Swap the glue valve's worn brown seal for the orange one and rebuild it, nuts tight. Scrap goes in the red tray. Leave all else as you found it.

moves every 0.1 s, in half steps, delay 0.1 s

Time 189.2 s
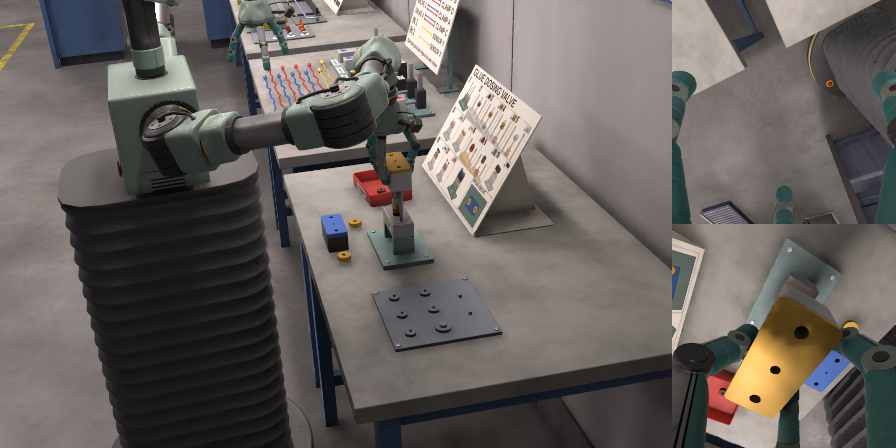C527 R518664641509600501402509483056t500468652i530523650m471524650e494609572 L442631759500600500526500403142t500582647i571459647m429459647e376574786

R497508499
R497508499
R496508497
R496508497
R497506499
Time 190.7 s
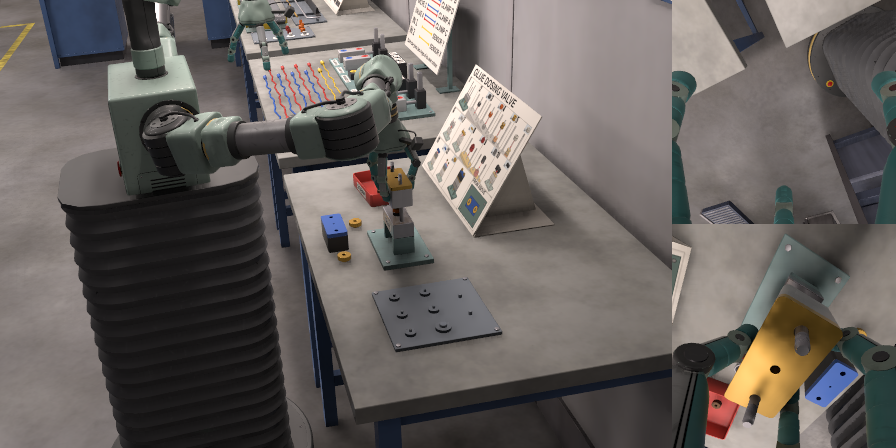C527 R518674641509600501402509483055t500468652i530523650m471524650e496614572 L442631759500600500526500403142t500582647i571459647m429459647e376574786

R497506499
R497508499
R497508499
R497508499
R497508499
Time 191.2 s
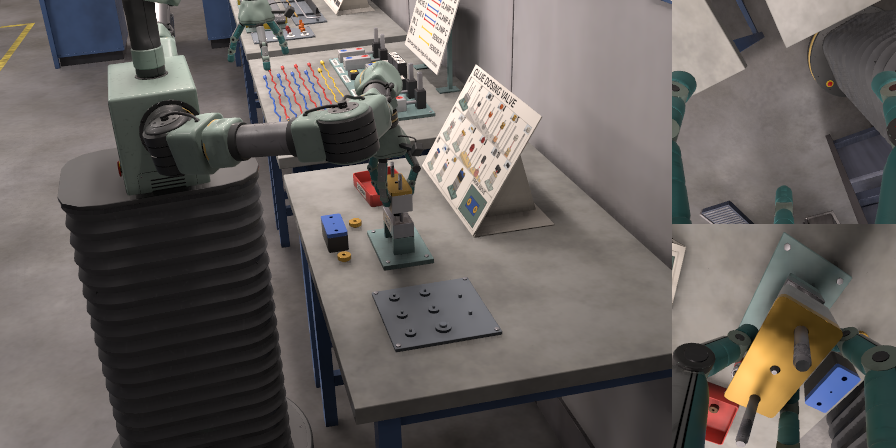C527 R518677641509600501402509483055t500468652i530523650m471524650e496616572 L442631759500600500526500403142t500582647i571459647m429459647e376574786

R497508499
R497508499
R497506499
R497506499
R497506499
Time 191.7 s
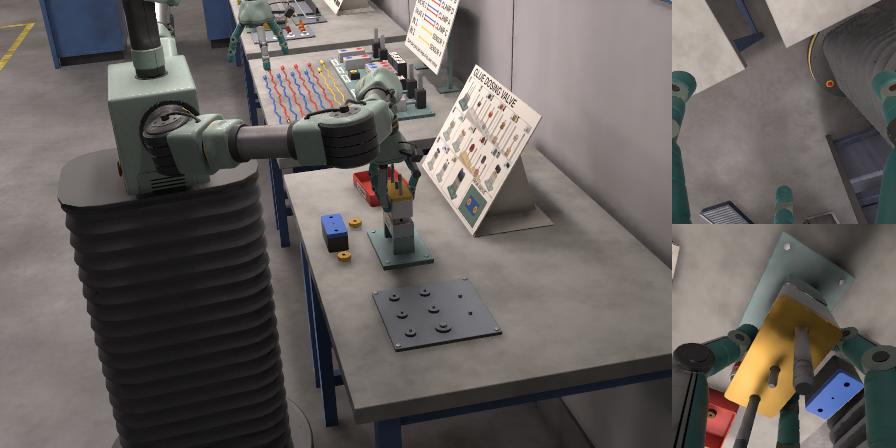C527 R518680641509600501402509483055t500468652i530523650m471524650e496618572 L442631759500600500526500403142t500582647i571459647m429459647e376574786

R497508499
R497508499
R497508499
R496504497
hold
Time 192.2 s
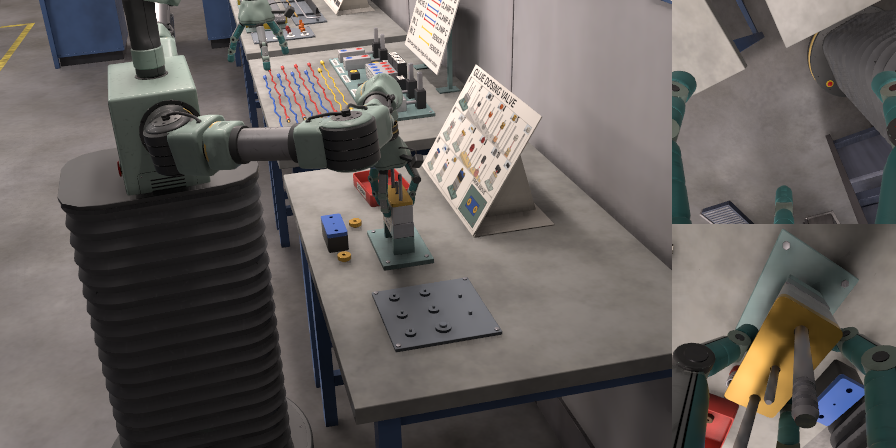C527 R518683641509600501402509483055t500468652i530523650m471524650e496620572 L442631759500600500526500403142t500582647i571459647m429459647e376574786

hold
Rt500523493i491488497m509489497
R496502497t500511498i496494499m503494499
R494502497t500499500i501500500m499500500
R489500497t500498500i502500500m498500500
R489494497t500497499i503501500m497501500
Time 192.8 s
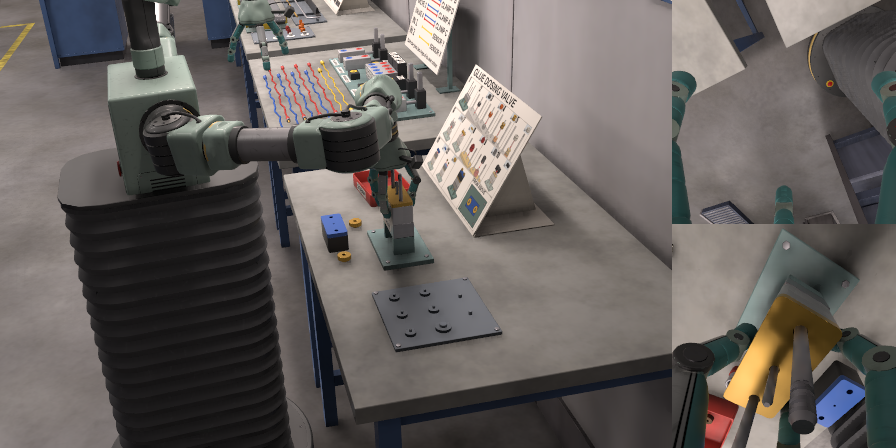C527 R518683641510600502402510483058t500465652i530524650m471524650e496620572 L441631759500600500526500403142t500582647i571459647m429459647e376574786

R489488497t500498499i504502500m496502500
R492478498t500494496i506501498m494501498
R495464498t500490495i510502498m489502498
R497440499t500484494i515504497m484504498
R499416498t500483497i517507498m481507499
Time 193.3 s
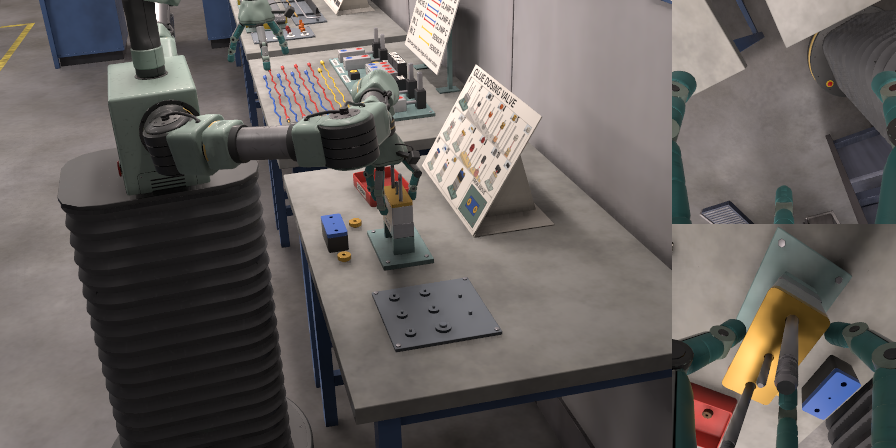C527 R516679641509600501402509483075t500454648i539525648m462526648e496618571 L442631759500600500526500403142t500582647i571459647m429459647e376574786

R499400498t500490500i511504499m488504499
R499398498t500497501i503501499m496500499
R497418499t500501501i499498499m502498499
R497442499
R497470499
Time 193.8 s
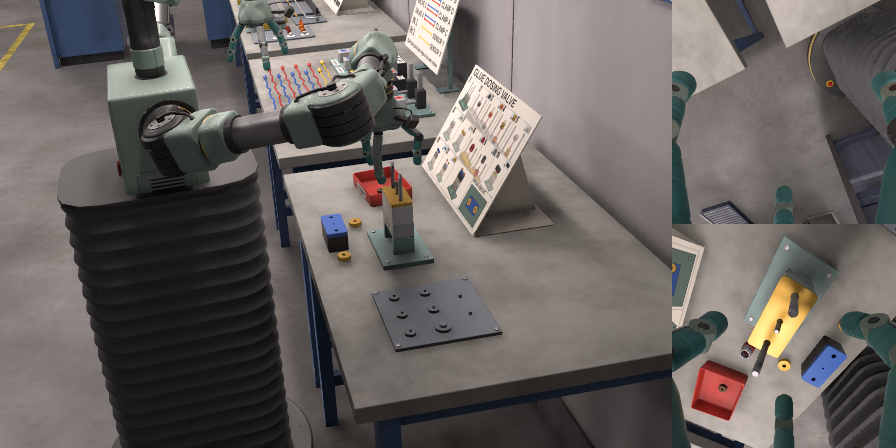C527 R516660641510600502402510483099t500442647i550529646m450529647e494607572 L441631759500600500526500403142t500582647i571459647m429459647e376574786

hold
hold
R499498498
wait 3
R498490505t500507500i492496500m507496500
R500482516t500511500i489494500m511494500
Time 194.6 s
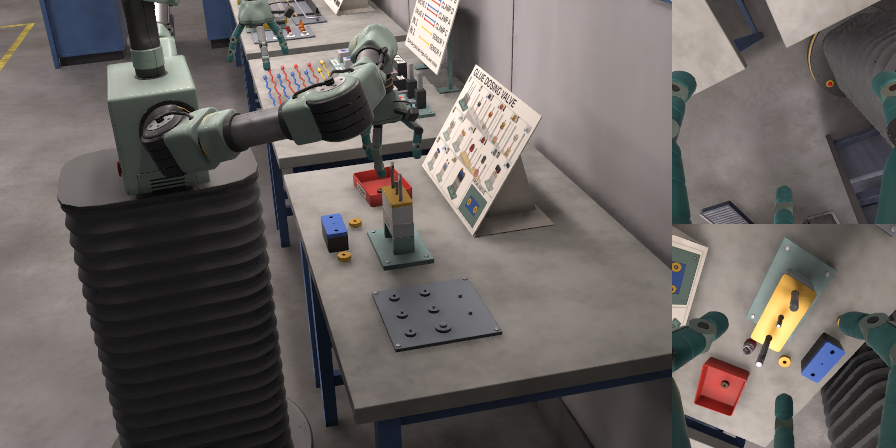C527 R516658641509600501402510483098t500443647i549528646m451528646e493605572 L441631759500600500526500403142t500582647i571459647m429459647e376574786

R500476546501500502500i489494500m511494500
R502478574499500503500t500507500i489494500m510494500
R503486601498500505500t500511500i490494500m510494500
R504498616t500511500i490494500m510494500
R502520613500500504500t500512500i490494500m510494500
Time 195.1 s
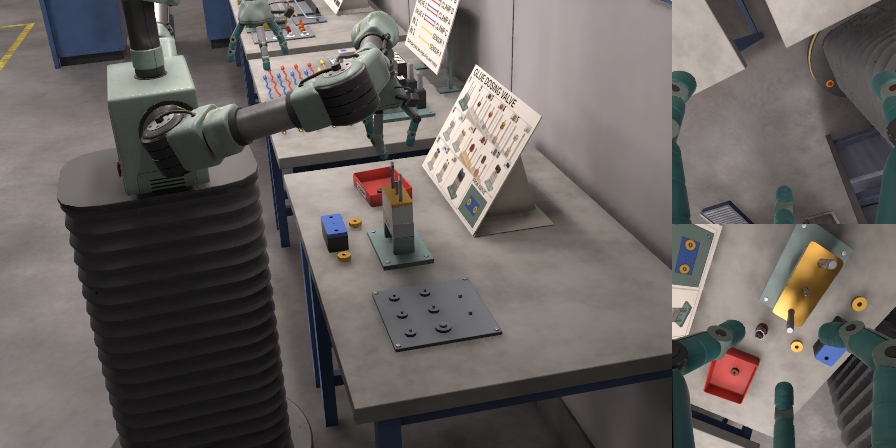C527 R517654655507600501402507483062t500459647i533519646m467519647e497602583 L441631759500600500526500403142t500582647i571459647m429459647e376574786

R502542599500498504500t500511500i496498500m504497500
R502562574500500504500t500506500i496498500m504497500
R502574554500500504500t500501500i499499500m502499500
R500580534500500504500t500508497i488493496m513493496
R500580521t500502500i498499500m502499500
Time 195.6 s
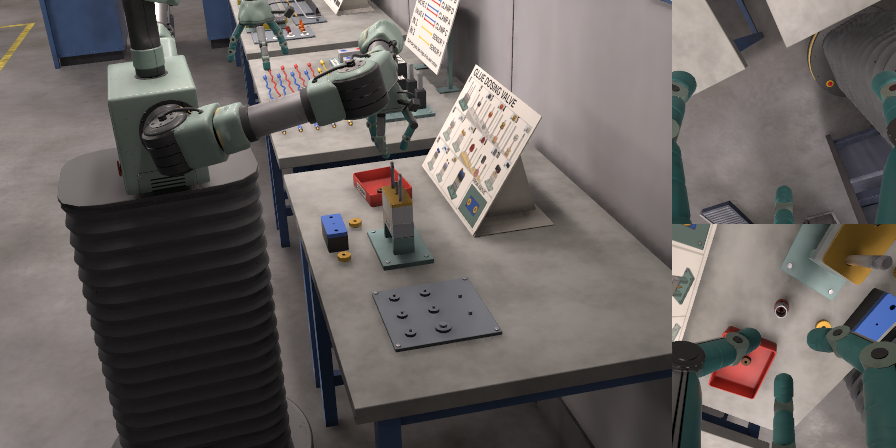C527 R518666674503600500402503483043t500470647i525515646m475514647e502607604 L441631759500600500526500403142t500582647i571459647m429459647e376574786

R500576512t500509497i491495496m509495496
R499574507501500502500t500497501i504502502m496503502
R497570504t500497501i504502502
R498566501499500503500
R497554499
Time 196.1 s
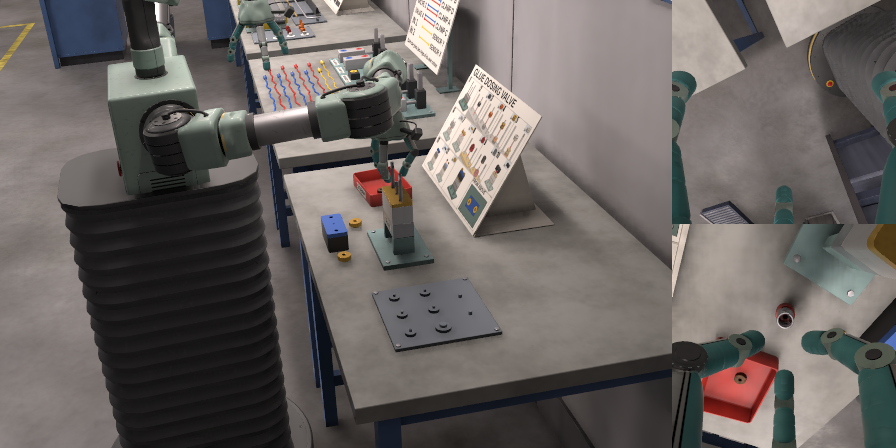C527 R518683677501600500402501482037t500473646i523513646m478513646e504619608 L441631759500600500526500403142t500582647i571459647m429459647e376574786

R499540498501500502500
R499522498m499500500
hold
R498500496
hold
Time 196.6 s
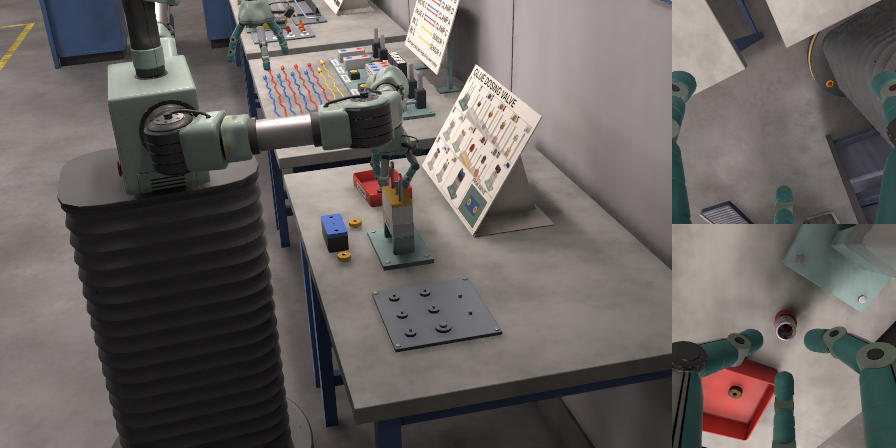C527 R518690677500600500402500482039t500472647i524514647m476514647e504625608 L441631759500600500526500403142t500582647i571459647m429459647e376574786

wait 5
R498508496
R496524497
R495550498
R495570498
R496576500
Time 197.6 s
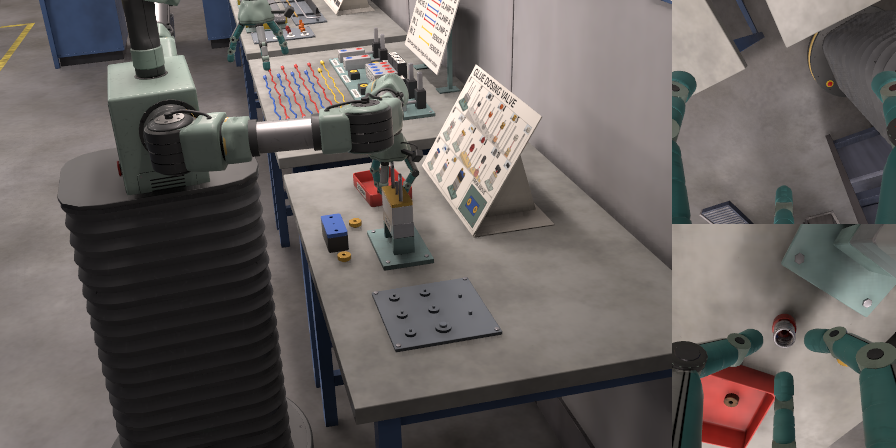C527 R518695677500600500402500482039t500472647i524514647m476514647e504627608 L441631759500600500526500403142t500582647i571459647m429459647e376574786

R497568499
R497550499
R498532496
R498516496
hold
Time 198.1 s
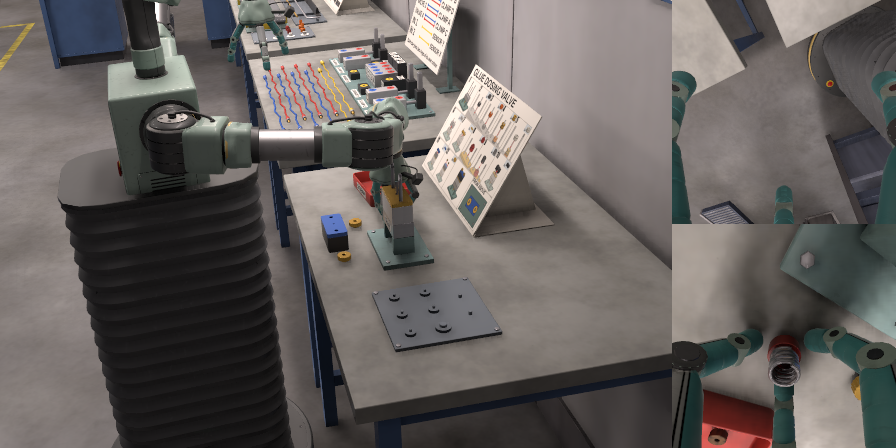C527 R517708677500600500402500482039t500472647i524514647m476514647e504636609 L441631759500600500526500403142t500582647i571459647m429459647e376574786

hold
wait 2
Rt500508500i496498500m504498500
Rt500510500
Rt500505500
Rt500504500i495498500m505498500
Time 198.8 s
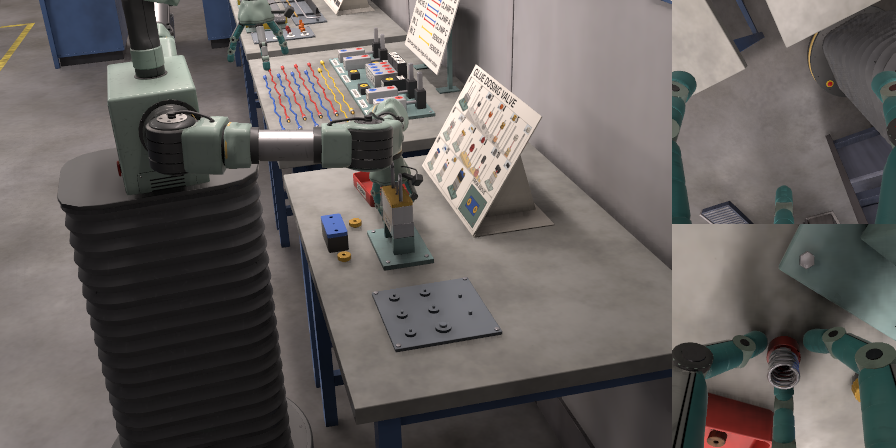C527 R517708677500600500402500482033t500478647i523513647m477513647e504637609 L441631759500600500526500403142t500582647i571459647m429459647e376574786

Ri496497500m504498500
Ri496497500m504497500
Ri498499499m501499499
Rt500505498i495497498m505497498
Rt500508496i491495495m509495495
Rt500508496i490494495m510494495
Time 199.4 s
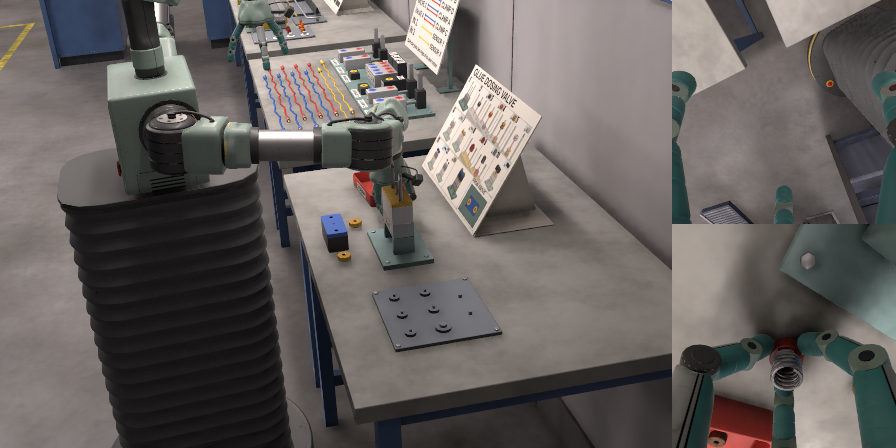C527 R518708677500600500402500482024t500482646i518511646m481511646e504637609 L441631759500600500526500403142t500582647i571459647m429459647e376574786

R498494496
R498486496i491495496
R498470496
R499456498
R497438499
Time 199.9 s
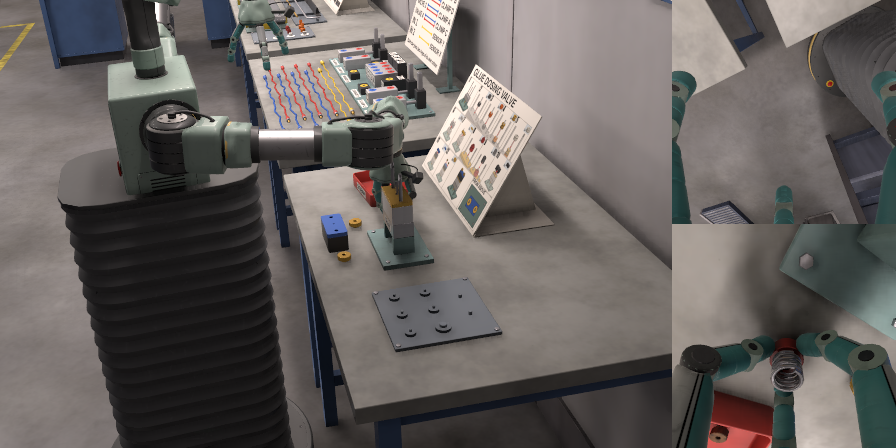C527 R518706677500600500402500482023t500483646i518510646m482510646e504636609 L442631759500600500526500403142t500582647i571459647m429459647e376574786

R497420499
R499400498
R498384496
R499374494
R499370489
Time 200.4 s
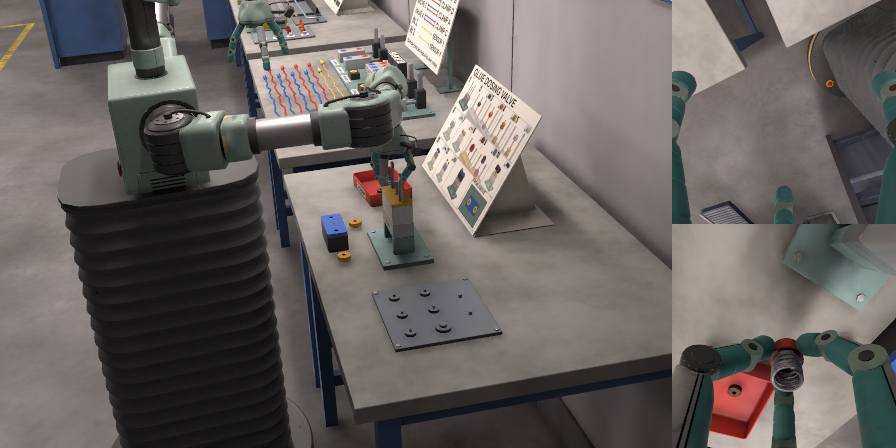C527 R518687677500600500402500482023t500483646i518510646m482510646e504624608 L441631759500600500526500403142t500582647i571459647m429459647e376574786

R500370479
R500374466
R500386450
R502406433
R504434416
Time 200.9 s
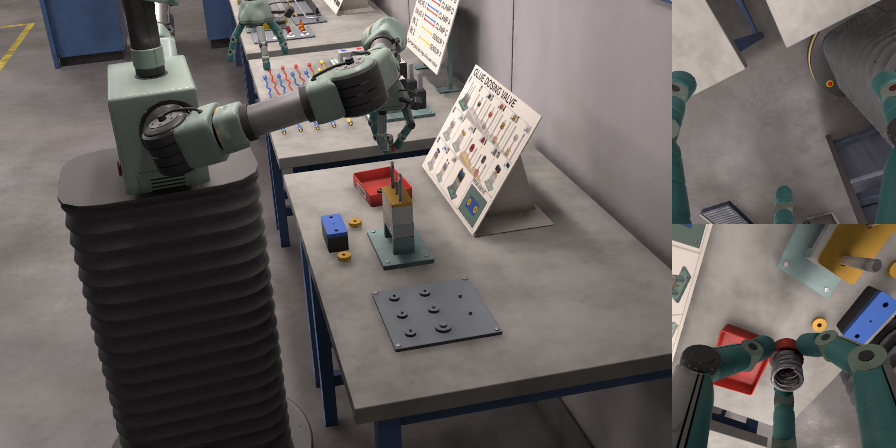C527 R518660671500600500402500482023t500483646i518510646m482510646e501606603 L441631759500600500526500403142t500582647i571459647m429459647e376574786

R506460399
R505484388
R505498388
R503510402
R503518426
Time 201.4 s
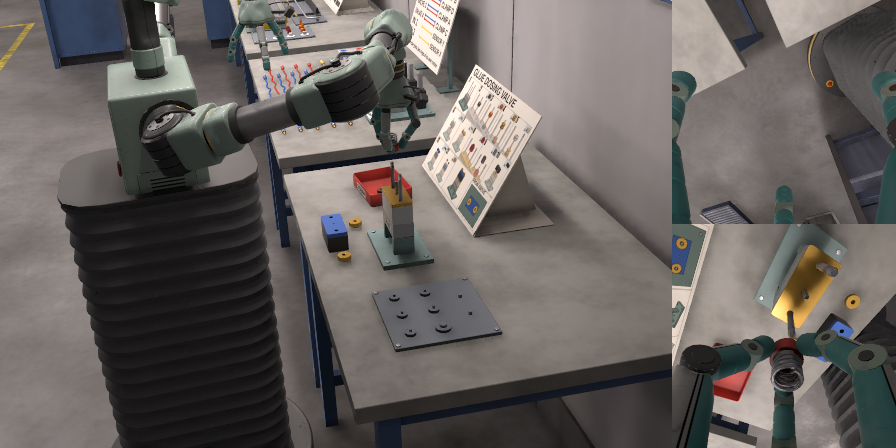C527 R519654649500600501402500482023t500483646i518510646m482510646e497601585 L441631759500600500526500403142t500582647i571459647m429459647e376574786

R502530453
R499542478i490496496m510495496
R498544492
R497538499
R499524498
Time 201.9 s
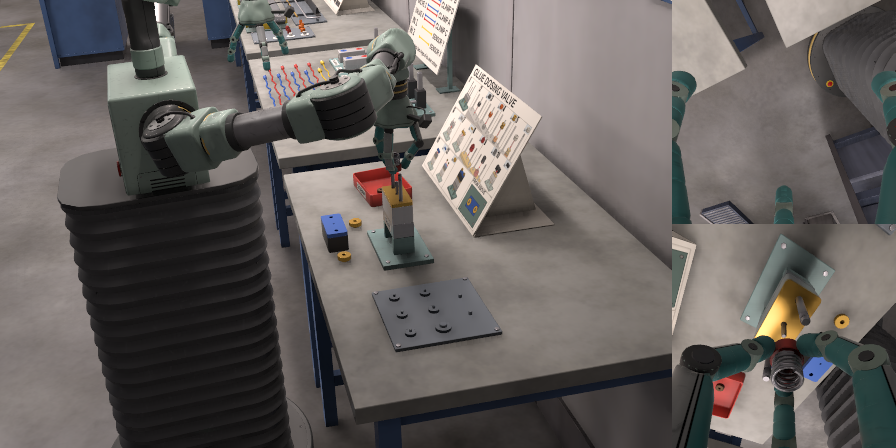C527 R519662641500600500402500482023t500483646i518510646m482511646e495606575 L442631759500600500526500403142t500582647i571459647m429459647e376574786

hold
hold
hold
R498504501
R500512500
R501516502
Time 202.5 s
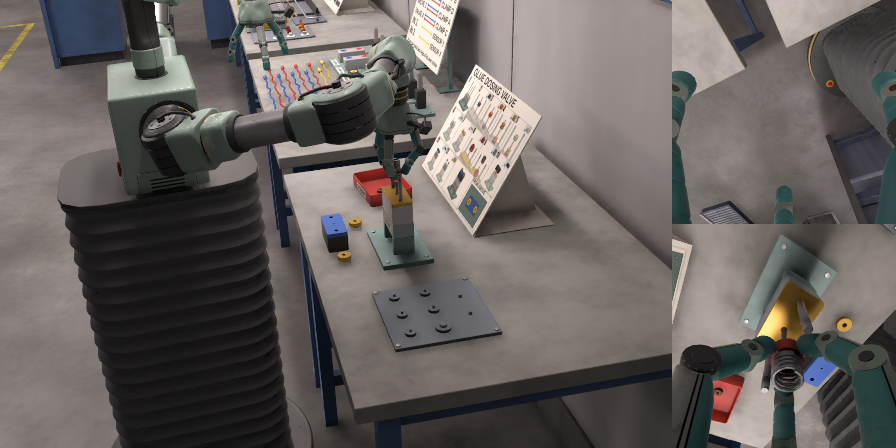C527 R520664641500600500402500482023t500483646i518510646m482511646e495608575 L441631759500600500526500403142t500582647i571459647m429459647e376574786

R500516500
R499514498
R496512497
hold
hold
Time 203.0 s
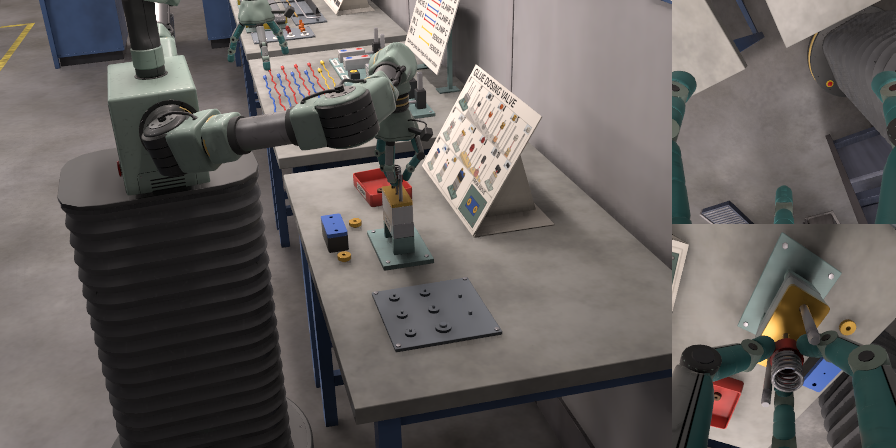C527 R520668642500600500402500482023t500483646i518510646m482511646e496610575 L442631759500600500526500403142t500582647i571459647m429459647e376574786

hold
R499504498
R499512498
R499524498
R497528499
R497526499
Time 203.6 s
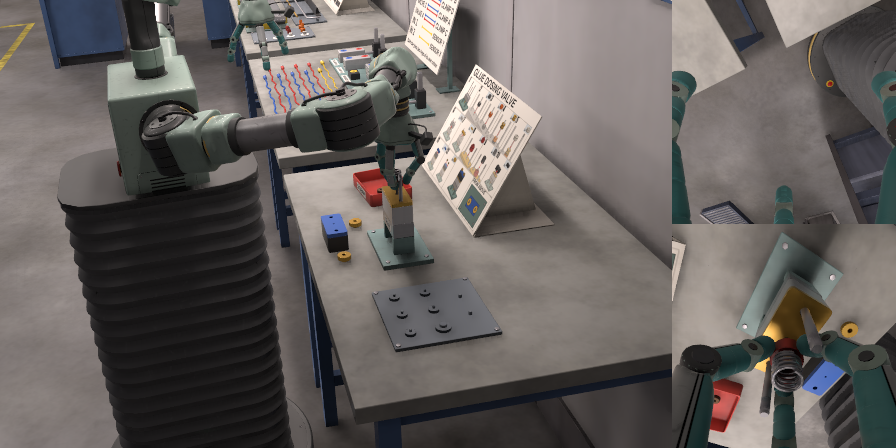C527 R520671642500600500402500482023t500483646i518510646m482511646e496612575 L441631759500600500526500403142t500582647i571459647m429459647e376574786

R497520499
hold
R497504499
hold
hold
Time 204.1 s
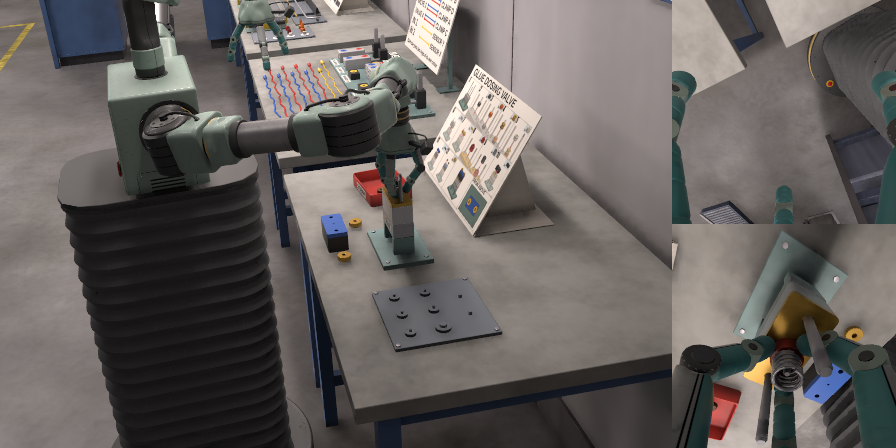C527 R520675642500600500402500482023t500483646i518510646m482510646e497614575 L441631759500600500526500403142t500582647i571459647m429459647e376574786

Rt500503499i495498498m505498498
R499496498500498500500t500501500i499500500m500500501
R499486498t500499500i501501500m499501500
R499470498500500500500t500497500i502501500m498501500
R497442499t500496499i503502499m497502499
R497418499t500490500i507504500m493504500
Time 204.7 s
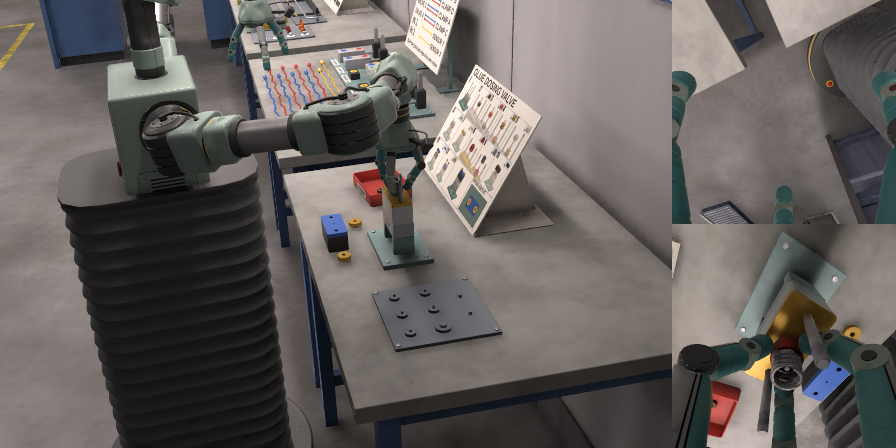C527 R520673642500600500402500482027t500481646i520511646m480512646e497613575 L442631759500600500526500403142t500582647i571459647m429459647e376574786

R496412497t500483500i514508500m486508500
R493420499t500476501i520511501m480511501
R473440505499500498500t500474500i523513500m477513500
R450456514t500480500i517510500
R417474523500500496500t500488500i510506500
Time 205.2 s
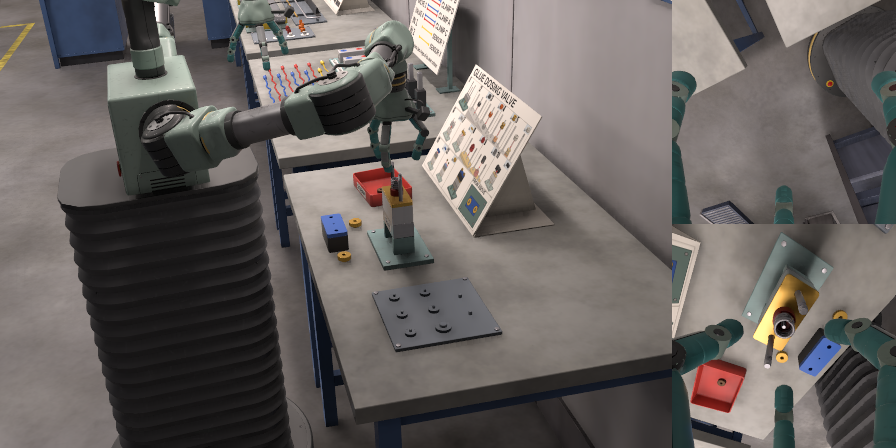C527 R518657642500600500402500482082t500451647i542524647m458525647e494604576 L441631759500600500526500403142t500582647i571459647m429459647e376574786

R391484530502500495500
R375498534502500495500i502501500m498501500
R373512535502500495500
R388540532502500495500
R405564527502500495500
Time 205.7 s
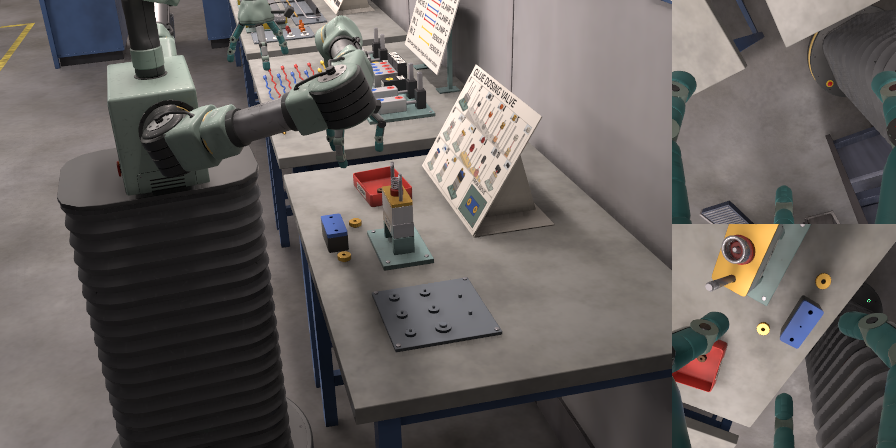C527 R494656650505600501402505482097t500443647i549528647m451528647e495602578 L441631759500600500526500403142t500582647i571459647m429459647e376574786

R430584518502500495500
R449594512
R469598506503500496500
R480594502
R488574500501500497500
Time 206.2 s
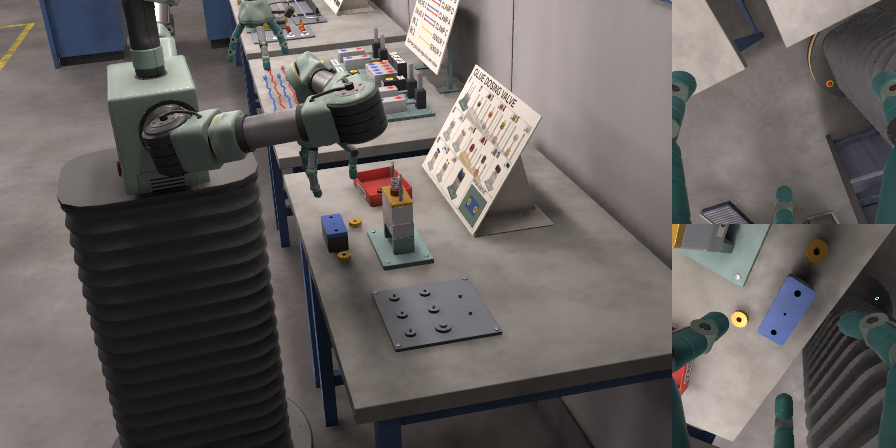C527 R482675654509600501402509482097t500443647i549528647m451528647e500612587 L442631759500600500526500403142t500582647i571459647m429459647e376574786

R495552498
R497526499
hold
hold
R498498496
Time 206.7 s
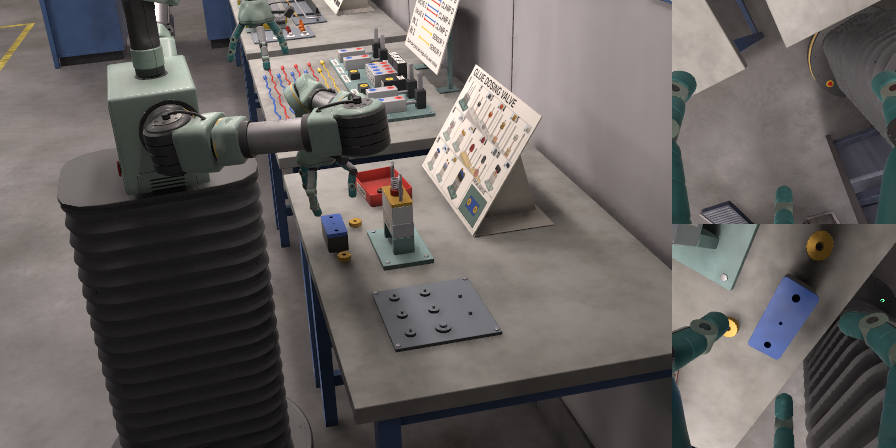C527 R481684654510599501402510482097t500443647i549528647m451528647e502620588 L441631759500600500526500403142t500582647i571459647m429459647e376574786

hold
R498500496
R499510498
R497526499
R496554497
R496578497
R498588496
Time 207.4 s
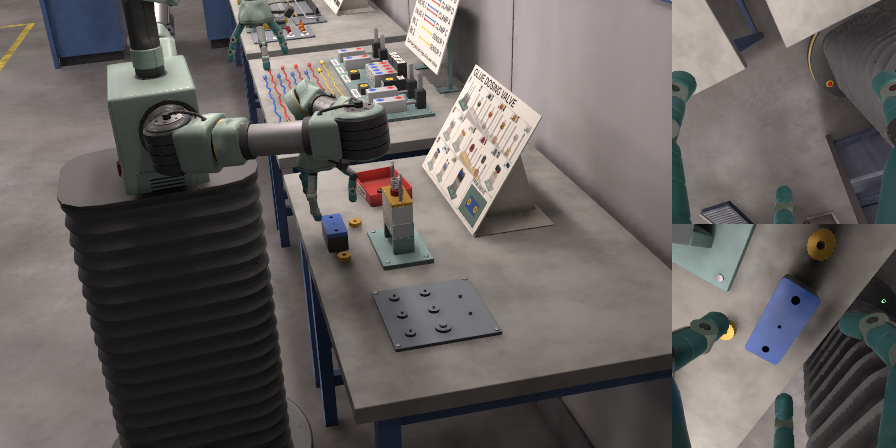C527 R481688654510599501402510482097t500443647i549528647m451528647e502623589 L441631759500600500526500403142t500582647i571459647m429459647e376574786

R504582498502500499500
R506562499
R508542498
R506520499
hold
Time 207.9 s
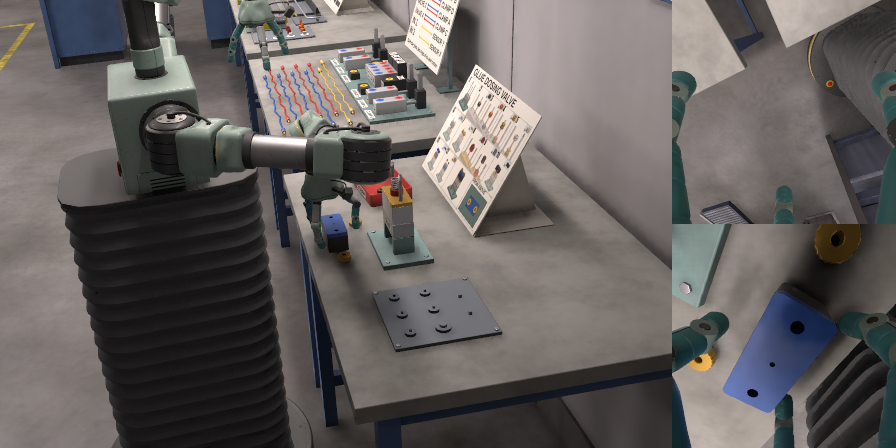C527 R482704654510599502402510482097t500443647i549528647m451528647e502635589 L442631759500600500526500403142t500582647i571459647m429459647e376574786

hold
hold
Rt500512500i491495500m508495500
Rt500529501i481489501m519489501
Rt500526502
Rt500524500i483490501m517490501
